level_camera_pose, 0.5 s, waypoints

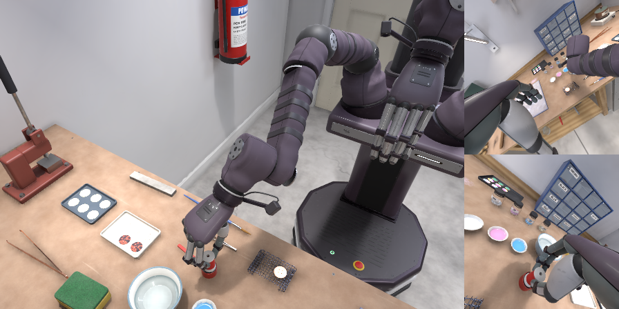R -53 663 399, -9 100 -4, -73 -9 -67, 10, tips 15 27 140, 24 52 141, 6 52 140, -10 36 58, -23 36 52. L 305 423 526, 0 100 0, 54 0 84, 114, tips 15 24 137, 21 -109 141, 4 -109 141, -13 -110 136, -28 -111 118. Camera 719, 0 67 74, 100 0 0
R487666350491600496427491433010t500500500i500500500m500500500r500500500l500500500 L576606382500600500554500584114t500500500i500500500m500500500r500500500l500500500

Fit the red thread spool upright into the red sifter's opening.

R487667350491600496427491433000t502509498i498493497m500497498r500499500
